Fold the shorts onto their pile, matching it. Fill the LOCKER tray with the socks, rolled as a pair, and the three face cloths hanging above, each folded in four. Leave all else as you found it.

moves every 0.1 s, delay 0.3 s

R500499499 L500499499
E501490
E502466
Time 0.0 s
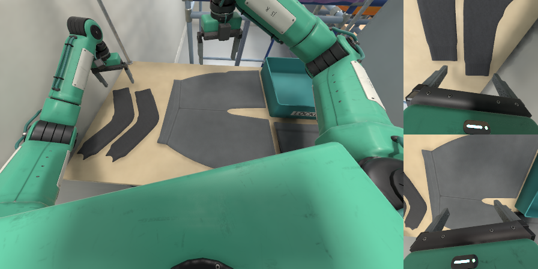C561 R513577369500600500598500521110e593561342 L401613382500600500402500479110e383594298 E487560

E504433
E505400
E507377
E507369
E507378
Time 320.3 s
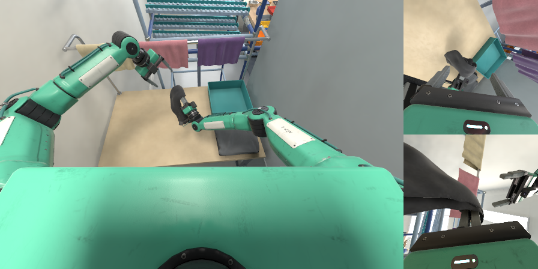C563 R466646393446457573474427437004e558611318 L450621394536588530568453556100e371585306 E500562

hold
hold
hold
hold
hold
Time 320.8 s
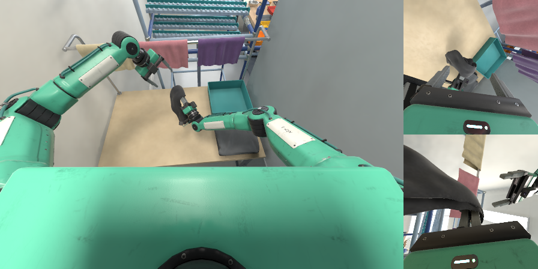C563 R466646393446457573474427437004e558611318 L450621394536588530568453556100e371585306 E500562

hold
R501499499494498503500
R501500499487496506500
R501501500484495506500
R500501499484494506500e510492505
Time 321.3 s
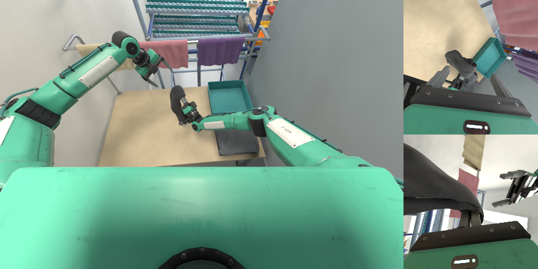C563 R466646393446457573474427437004e558611318 L450621394536588530568453556100e371585306 E500562

R500501499484494506500
R500501499484495506500
R501501499484496506500
R501501499484497507500
R501501499483498507500e507494503
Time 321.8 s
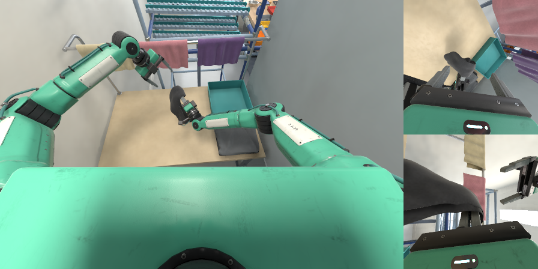C563 R465648394444471577488410458004e565608320 L450621394536588530568453556100e371585306 E500562

R501501499483498507500
R501501499484498507500
R501501499484498507500
R501500499486498508500
R501499499489499509500
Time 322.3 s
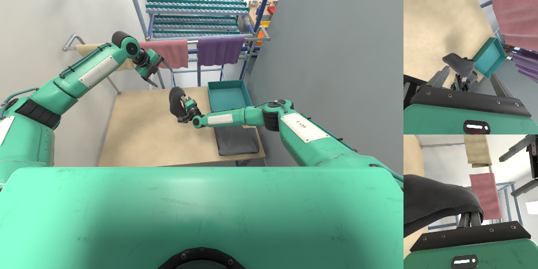C563 R465649394442488581502401487004e571605321 L450621394536588530568453556100e371585306 E500562

R501500498490500510500
R501499499490500510500
R502499499490500510500
R502499499491500510500e500501499
R501499498491500511500
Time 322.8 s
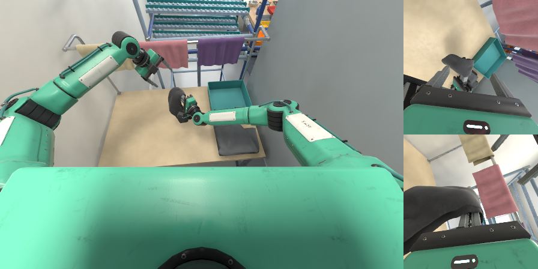C563 R465650394441499581518402511004e574605320 L450621394536588530568453556100e371585306 E500562

R500499498490500510500
R501500498490500510500
R501499499490500510500
R501499499490500510500
R501498499491501510500
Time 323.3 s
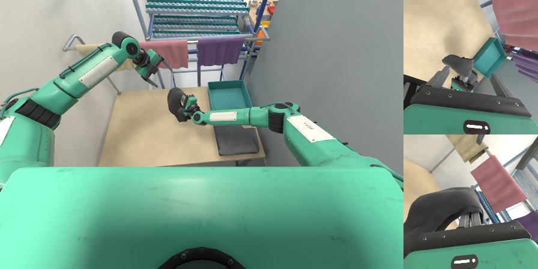C563 R465650394441502581535411528004e576607319 L450621394536588530568453556100e371585306 E500562

R501499499491501510500
R502500499490501510500
R502499499490501510500
R501499498490501510500
R501499498491501511500e500503499
